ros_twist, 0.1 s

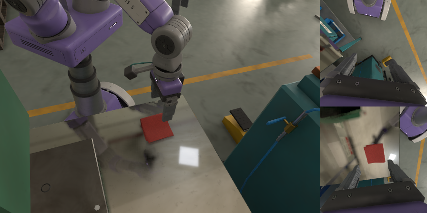R 539 -264 133, 0 0 -100, -71 70 0, 79. L 429 135 219, 0 0 -100, 0 100 0, 94. Camera 656 -646 607, -19 61 -77, 91 41 10

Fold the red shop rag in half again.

finished: true
